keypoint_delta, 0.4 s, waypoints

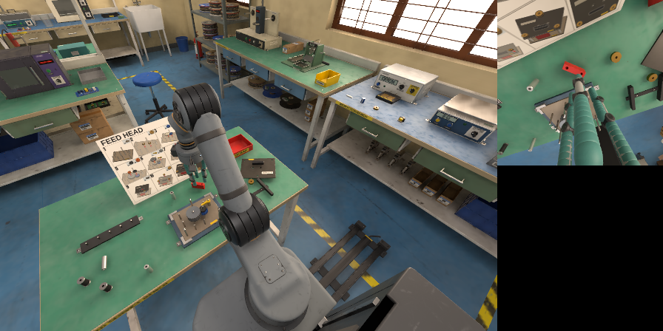R -218 677 564, 0 100 -1, 55 0 83, 37. Base. Camera 762, 0 72 69, 100 0 0

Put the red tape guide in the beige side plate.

R487515524514500490482500514 B500500500
